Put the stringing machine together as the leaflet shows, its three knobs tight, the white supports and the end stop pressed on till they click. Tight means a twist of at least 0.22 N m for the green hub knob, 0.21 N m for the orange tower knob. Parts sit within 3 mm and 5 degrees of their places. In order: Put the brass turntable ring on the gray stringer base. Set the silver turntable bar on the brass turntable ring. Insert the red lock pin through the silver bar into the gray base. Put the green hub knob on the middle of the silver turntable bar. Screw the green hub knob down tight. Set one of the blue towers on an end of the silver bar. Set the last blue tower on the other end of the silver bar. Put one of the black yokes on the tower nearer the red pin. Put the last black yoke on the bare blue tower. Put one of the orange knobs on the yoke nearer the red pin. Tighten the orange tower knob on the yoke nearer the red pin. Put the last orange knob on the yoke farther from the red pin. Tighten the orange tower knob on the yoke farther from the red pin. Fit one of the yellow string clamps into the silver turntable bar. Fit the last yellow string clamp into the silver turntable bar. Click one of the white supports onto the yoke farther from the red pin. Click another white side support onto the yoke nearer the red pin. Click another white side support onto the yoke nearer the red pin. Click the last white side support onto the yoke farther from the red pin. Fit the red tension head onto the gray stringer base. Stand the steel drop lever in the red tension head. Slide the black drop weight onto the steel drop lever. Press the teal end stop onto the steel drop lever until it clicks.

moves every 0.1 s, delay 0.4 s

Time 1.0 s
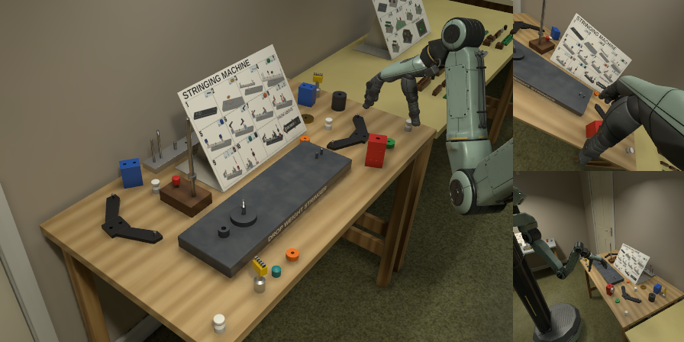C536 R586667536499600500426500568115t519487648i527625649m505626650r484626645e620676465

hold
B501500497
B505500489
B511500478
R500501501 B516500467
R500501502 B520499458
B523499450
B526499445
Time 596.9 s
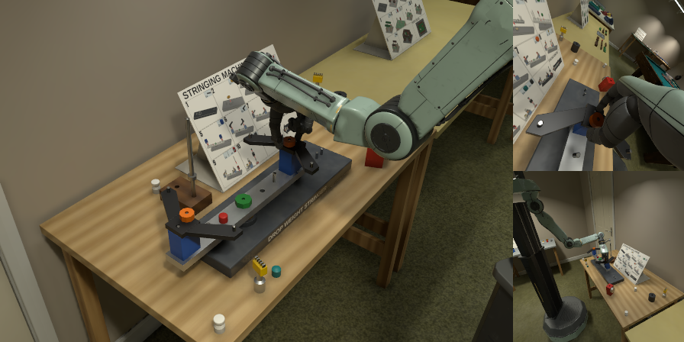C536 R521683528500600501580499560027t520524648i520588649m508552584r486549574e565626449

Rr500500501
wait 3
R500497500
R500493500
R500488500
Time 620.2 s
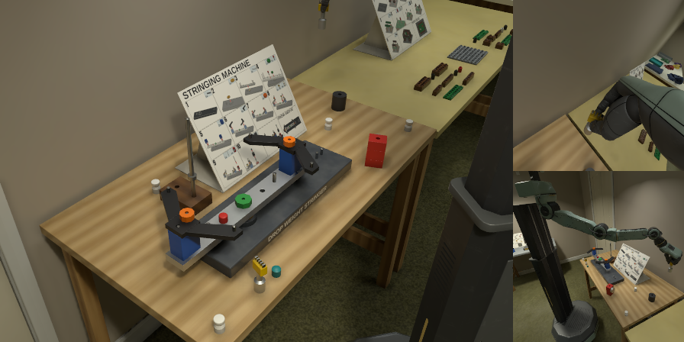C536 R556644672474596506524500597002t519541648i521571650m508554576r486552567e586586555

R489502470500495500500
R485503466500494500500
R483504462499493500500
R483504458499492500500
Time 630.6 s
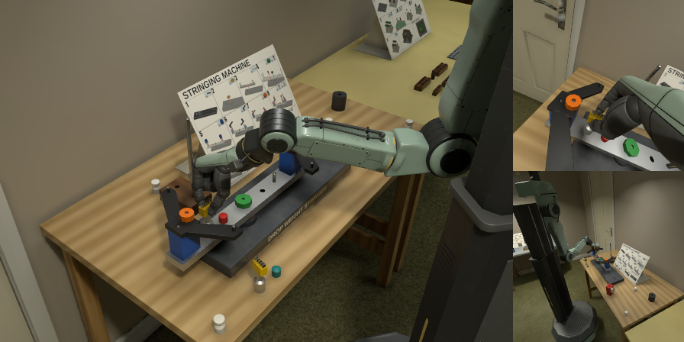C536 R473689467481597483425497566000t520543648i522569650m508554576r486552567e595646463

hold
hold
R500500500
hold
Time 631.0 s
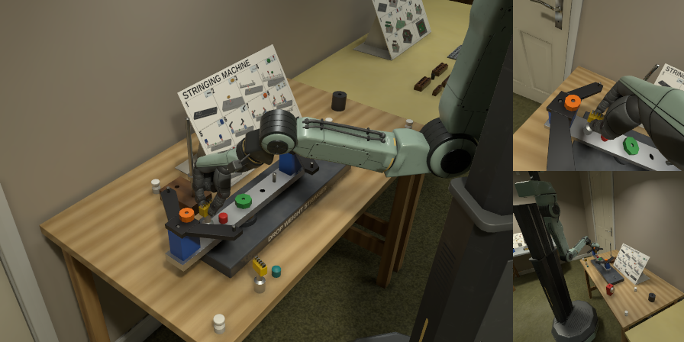C536 R473689467480596483427496568000t519543648i522570650m508554576r486552567e595646463

Rt504524491
hold
hold
R500500500
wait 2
Rt503517494i503483494
Rt501505499i501495499
Rt500499500i499500500
Ri499500500
Rt500499500i500500499
Ri500501499
Rt500497500i500503500
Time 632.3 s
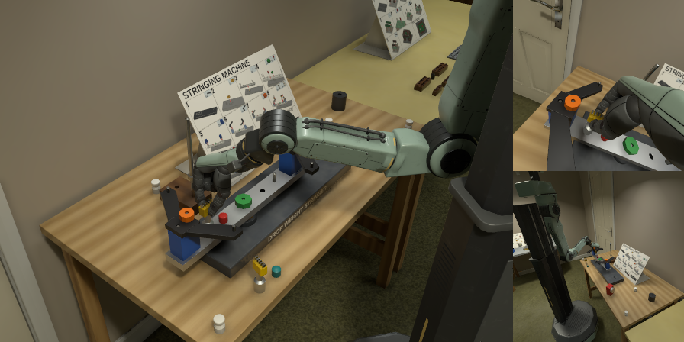C536 R473689467480597483427497568000t520542648i522570650m508554576r486552567e595646463

Rt500492500i499508500m500500502r500498504
Rt500489500i499510500m500499509r500497507
Rt500490500i499509500m500498509r500497508
Rt500495500m500499509r500499507
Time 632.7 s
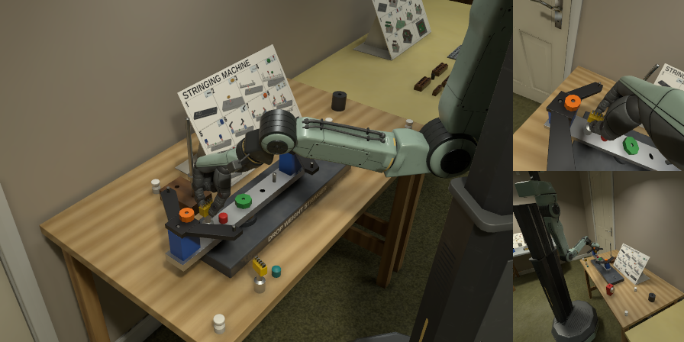C536 R473689467480597483427497568004t519540649i521572650m508554576r486552567e595646463

Rt500498500
Rr500500503
Rm499501502
hold
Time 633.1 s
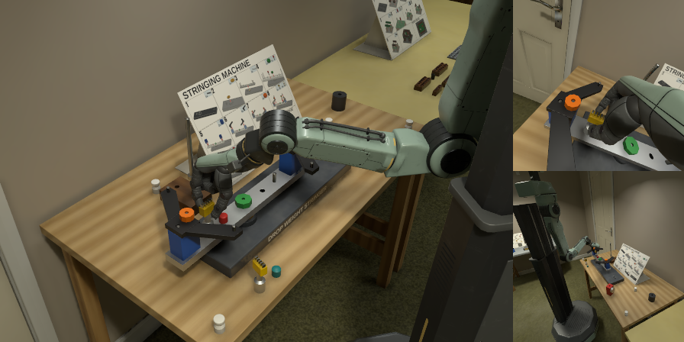C536 R473689467480597483427497568020t519529649i520583650m508552585r486548575e595646463

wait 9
R500497500
R500494500
R501486500
R502479500
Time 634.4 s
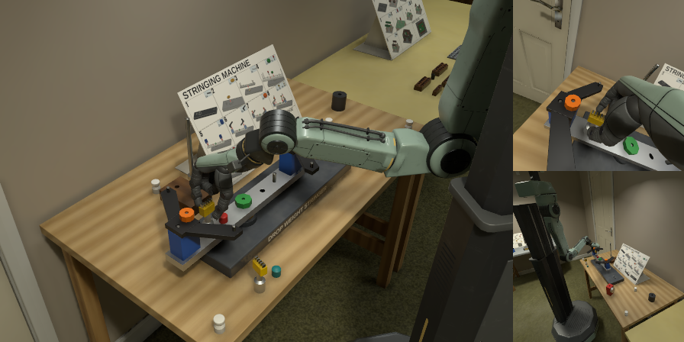C536 R473689467480597483427497568022t519528649i520585650m508552589r486548579e595646463

R507477499501498499500
R513481497503495498500
R523490493506492498500
R531500490508489498500
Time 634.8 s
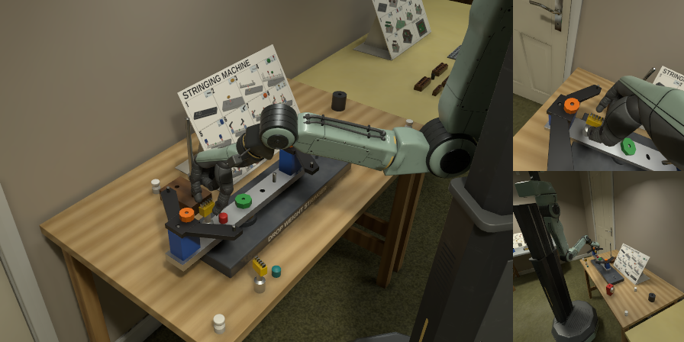C536 R474684467480597483427496568022t519528649i520585650m507552589r486548579e595646463

R535505488508488498500
R536505488508488497500
R535506488509488497500
R533507489509488497500
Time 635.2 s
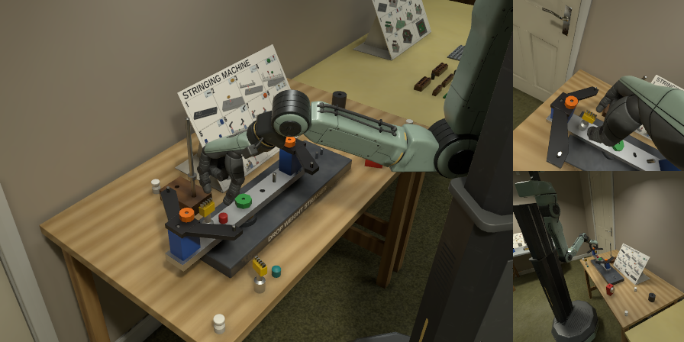C536 R481678465483598488421494561022t519528649i520585650m507552589r486548579e599646463

R530507489508488497500
R526506489508487498500
R517506490509487498500
R509506491508488498500
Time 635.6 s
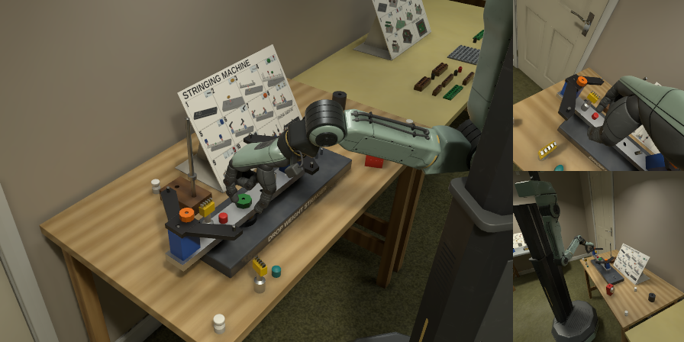C536 R497680461488599499411489544022t519528649i520585650m507552589r486548579e614646464

R505506491508488499500
R504506492509488499500
R505505492509488499500
R505506491508488499500
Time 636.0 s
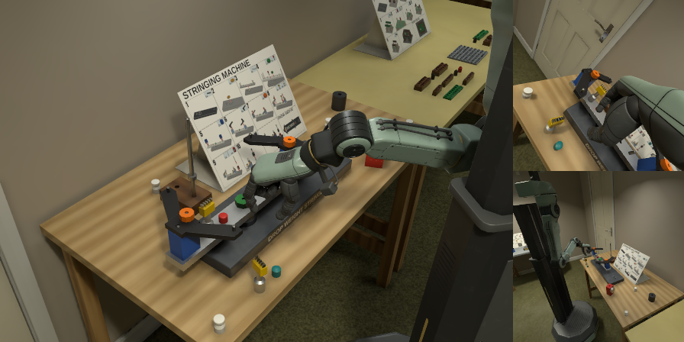C536 R507683456489599511404487525022t519528649i520585650m507552589r486548579e625645468

R505506491508488499500
R504506491508487499500
R504506491508487499500
R505506491509488499500
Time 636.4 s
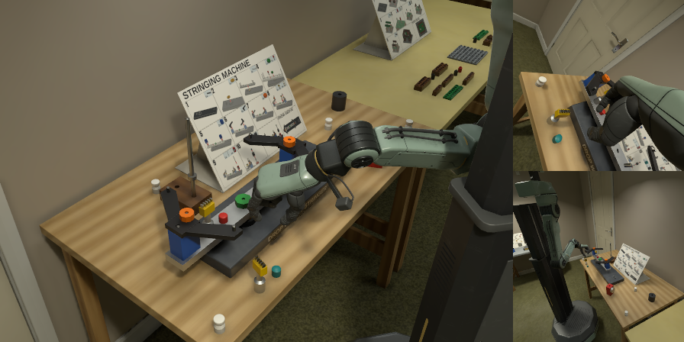C536 R509685453488597522401486505022t519528649i520585650m507552589r486548579e627644470

R504506491509488499500
R503507491508488499500
R500509488507487499500
R496511485507487499500
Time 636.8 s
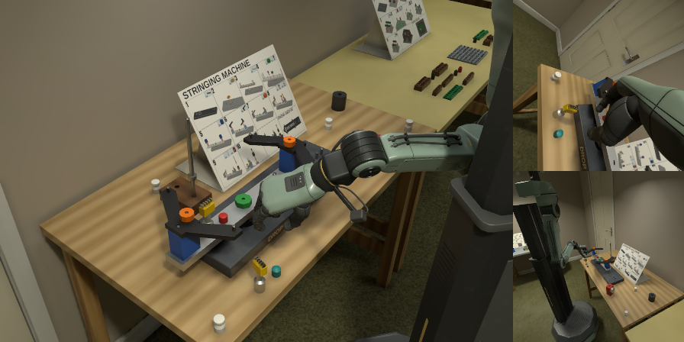C536 R511688450484593532402489484022t519528649i520585650m507552589r486548579e628644472

R493513483507487499500
R490514482506487499500
R492512485504489499500
R494509488503492500500
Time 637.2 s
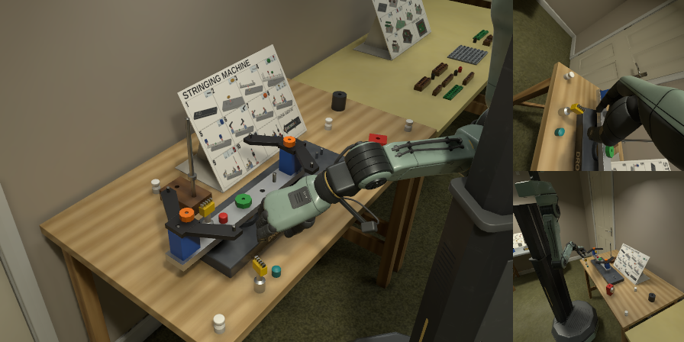C536 R511691445478589540407493464022t519528649i520585650m507552589r486548579e628644474

R496507492502494500500
R498504496
R499502499500499500500
hold
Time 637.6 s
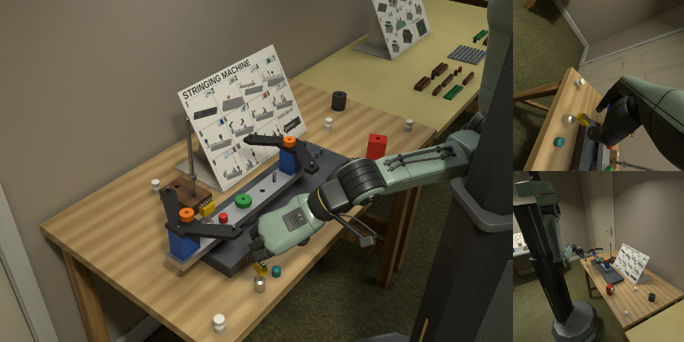C536 R507697438471585544415499447022t519528649i520585650m507552589r486548579e623645472

hold
hold
R500500500
R499502501
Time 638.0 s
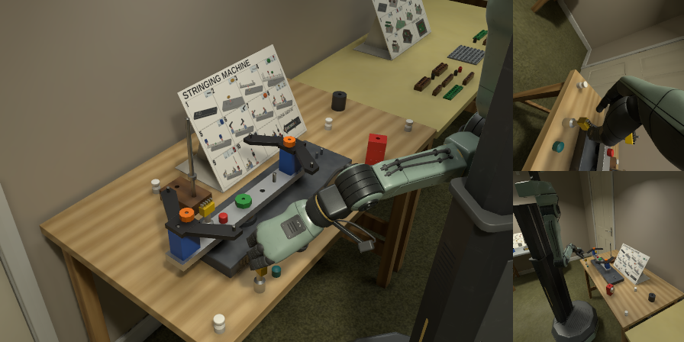C536 R506698437470584544417499445022t519528649i520585650m507552589r486548579e622645472

R499504502
R499506502
R498508503
R497510504
R497511505
R497511505
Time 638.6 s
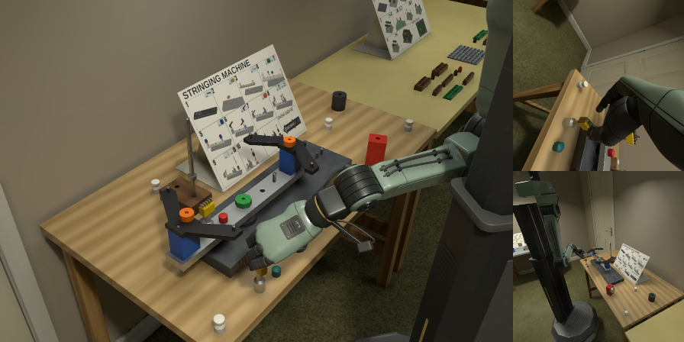C536 R506699437470585544417499445022t519528649i520585650m507552589r486548579e622645472

R497511505
R498510505
R498509504500501500500
R498507503
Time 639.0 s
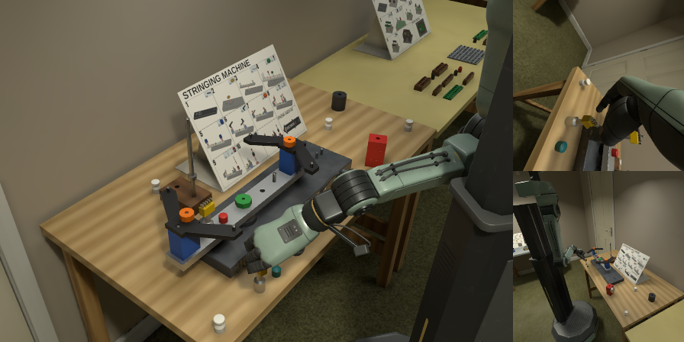C536 R505703439470585544417499445022t519528649i520585650m507552589r486548579e622645471

R498504502
R499502501
hold
hold
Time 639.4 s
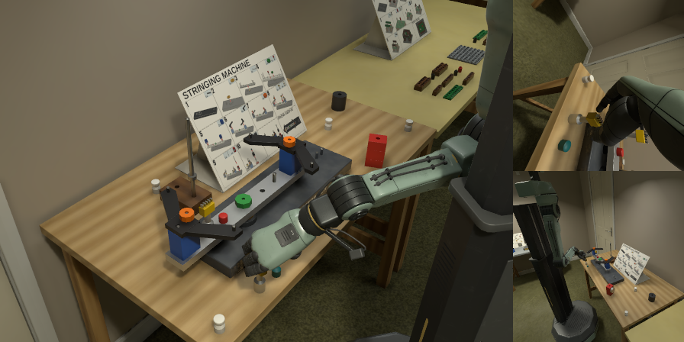C536 R504708441471585544416499446022t519528649i520585650m507552589r486548579e621645470

hold
Rt500504500i500497500
Rt500505500i500495500
Rt500505500
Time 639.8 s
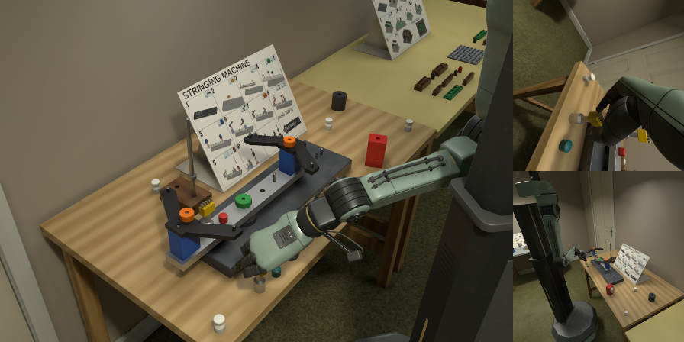C536 R503709441470585544416499446022t519528649i520585650m507552589r486548579e621645470

Rt500504500i500495500
Rt500504500i500495500
Rt500504500i500495500
Rt500504500i500495500
Rt500504500i501495500
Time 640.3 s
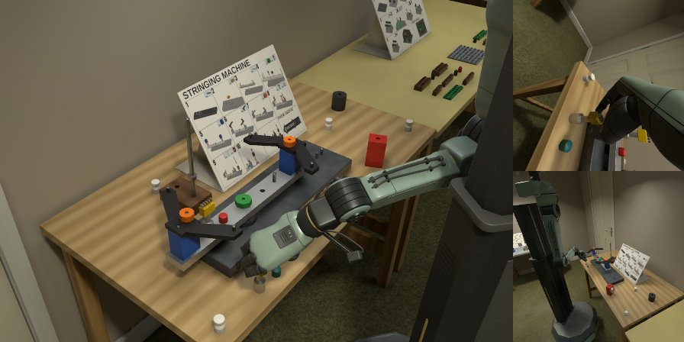C536 R503709441470585544416499446014t519533649i520580650m507552589r486548579e621645470

Rt500504500i501495500
Rt500499500
Rt501508497i501491497m500500499r500500499
Rt502518494i503483493m501500496r500500497
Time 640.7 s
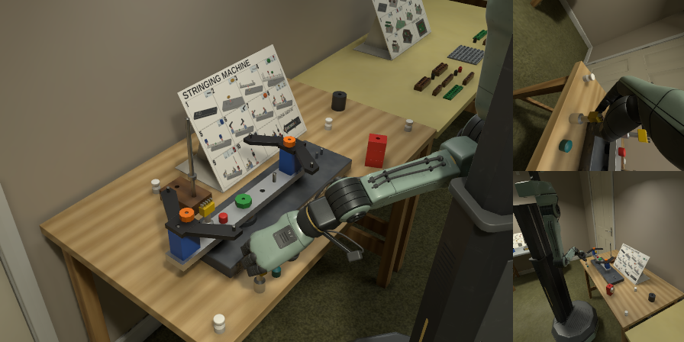C536 R503709441470585544416499446006t520538649i521574650m507553589r486548579e621645470

Rt503526491i504477490r500500496
Rm500500496r500500496
Rm500500496r500500497
Rm500500496r500501497
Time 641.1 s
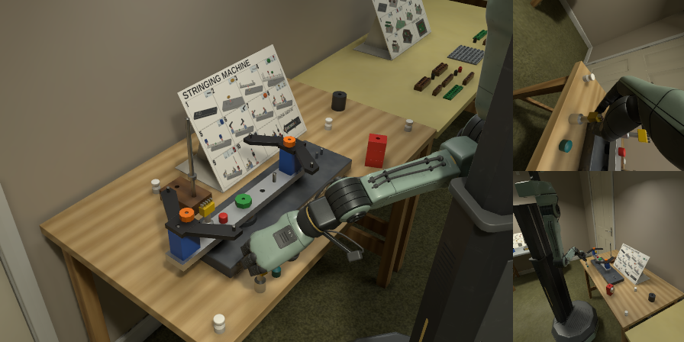C536 R503709441470585544416499446003t520539648i522571650m508553588r486548578e621645470

Rm500500496r500501497
hold
Rm500500496r500501497
hold
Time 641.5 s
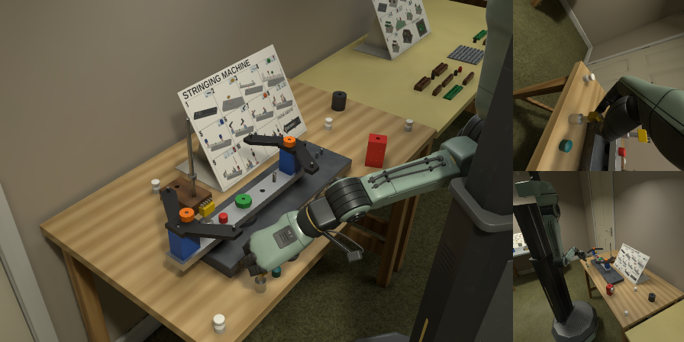C536 R503709441470585544416499446003t520540648i522570650m508553582r486549573e621645470

Rm500500497r500501497
hold
Rm500501498r500502498
hold
hold
